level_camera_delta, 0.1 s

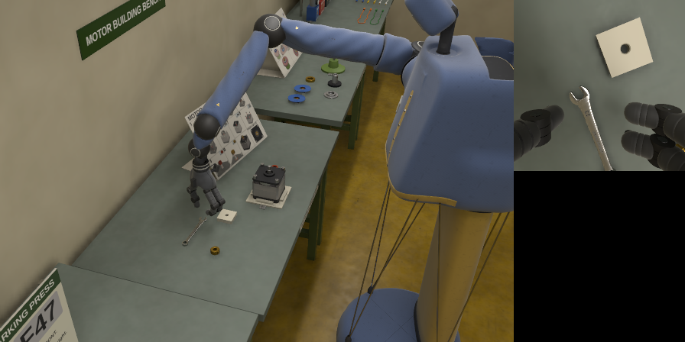R -193 1245 1582, 3 100 -2, 73 -4 -69, 60, tips 0 -49 176, 15 33 161, -15 33 161. Base. Camera 1319, 0 56 83, 100 0 0

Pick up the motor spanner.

R479515482500473501481t500512485i500492499m500493499 B500500500
